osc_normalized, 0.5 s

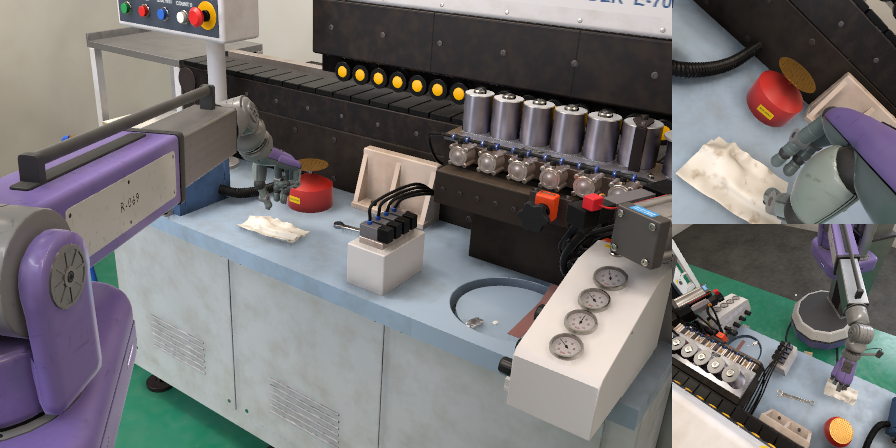R 333 760 112, 2 2 -100, 68 73 3, 21, tips 15 30 122, 24 65 123, 6 66 123, -8 31 78, -18 32 70. Camera 297 -590 669, 11 90 -41, 99 -11 2

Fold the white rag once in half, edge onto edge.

[-0.007, -0.013, 0.009, 0.009, -0.008, 0.000, 0.28, 0.000, -0.015, 0.000, 0.000, 0.015, -0.001, 0.000, 0.016, 0.000, 0.000, 0.000, 0.000, 0.000, 0.000, 0.000]
